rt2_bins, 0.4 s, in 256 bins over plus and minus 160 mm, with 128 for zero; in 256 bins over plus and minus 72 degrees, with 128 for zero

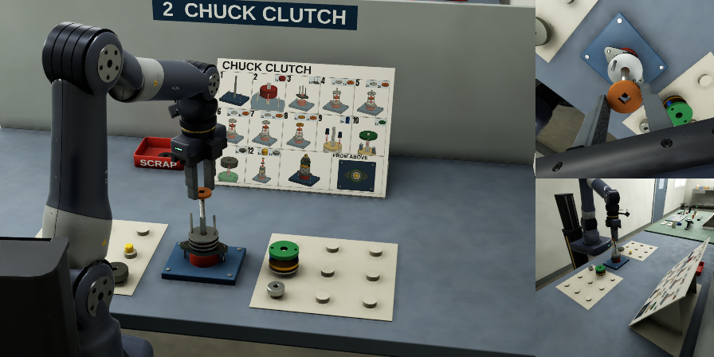R 418 -164 179, 0 0 -100, 83 -56 0, 38. Base. Camera -1091 -385 1012, 88 5 -47, 6 -100 0

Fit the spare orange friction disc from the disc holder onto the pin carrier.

0 128 128 123 128 128 128 195 128 128 128
